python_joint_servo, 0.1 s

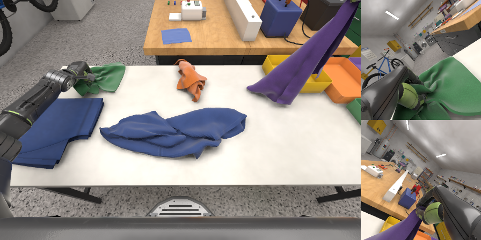R joints 99 74 -70 91 66 -53 26, 589 -461 400, 55 -4 -83, 83 -7 55, 0, tips 16 43 123, 21 57 125, 5 58 125, -12 53 122, -28 55 109. L joints 55 47 -56 56 41 -22 29, 705 442 41, 44 5 -90, -89 -11 -44, 8, tips 15 -30 123, 20 -48 124, 4 -58 124, -13 -61 121, -28 -49 109. Torso joints 383. Base. Head 0 55. Camera 94 -1 540, 57 0 -82, 0 -100 0
right.servo_j([1.734, 1.299, -1.228, 1.591, 1.152, -0.920, 0.448])
right.gripper.move(0.000)
right.move_thumb(0.016, 0.043, 0.123)
right.move_index(0.021, 0.057, 0.125)
right.move_middle(0.005, 0.058, 0.125)
right.move_ring(-0.012, 0.053, 0.122)
right.move_little(-0.028, 0.055, 0.109)
left.servo_j([0.957, 0.817, -0.983, 0.981, 0.717, -0.376, 0.514])
left.gripper.move(0.008)
left.move_thumb(0.015, -0.030, 0.123)
left.move_index(0.020, -0.048, 0.124)
left.move_middle(0.004, -0.058, 0.124)
left.move_ring(-0.013, -0.061, 0.121)
left.move_little(-0.028, -0.049, 0.109)
torso.move(0.383)
base.move(0.000, 0.000, 0.000)
head.move(-0.001, 0.960)

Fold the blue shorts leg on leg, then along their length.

right.servo_j([1.724, 1.337, -1.201, 1.493, 1.229, -0.889, 0.305])
right.move_thumb(0.016, 0.048, 0.121)
right.move_index(0.021, 0.052, 0.123)
right.move_middle(0.005, 0.057, 0.124)
left.servo_j([0.982, 0.825, -1.022, 0.904, 0.827, -0.319, 0.428])
left.gripper.move(0.000)
left.move_thumb(0.016, -0.037, 0.121)
left.move_index(0.020, -0.041, 0.121)
left.move_middle(0.004, -0.056, 0.124)
left.move_ring(-0.013, -0.060, 0.121)
left.move_little(-0.027, -0.049, 0.109)
